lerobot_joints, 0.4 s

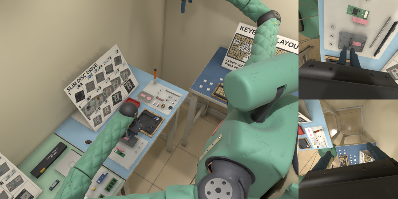R joints -27 87 54 105 95 -116 14, 543 -718 1226, 0 0 -100, 0 -100 0, 110. L joints 71 30 -90 123 -109 91 -4, 547 -29 851, 0 -1 -100, 99 -12 0, 11. Torso joints 671. Camera 174 535 1978, 27 -57 -78, -90 -44 0
{"right_j1.pos": -27.1, "right_j2.pos": 87.4, "right_j3.pos": 53.9, "right_j4.pos": 104.6, "right_j5.pos": 94.5, "right_j6.pos": -116.1, "right_j7.pos": 13.9, "right_grip.pos": 100, "left_j1.pos": 71.4, "left_j2.pos": 29.6, "left_j3.pos": -90.0, "left_j4.pos": 123.1, "left_j5.pos": -108.9, "left_j6.pos": 90.6, "left_j7.pos": -3.6, "left_grip.pos": 10, "t1.pos": 671.4}

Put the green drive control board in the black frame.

{"right_j1.pos": -27.0, "right_j2.pos": 87.5, "right_j3.pos": 53.9, "right_j4.pos": 104.4, "right_j5.pos": 94.6, "right_j6.pos": -116.3, "right_j7.pos": 13.9, "right_grip.pos": 100, "left_j1.pos": 72.3, "left_j2.pos": 37.6, "left_j3.pos": -90.1, "left_j4.pos": 123.7, "left_j5.pos": -108.3, "left_j6.pos": 88.6, "left_j7.pos": -10.8, "left_grip.pos": 13, "t1.pos": 669.1}
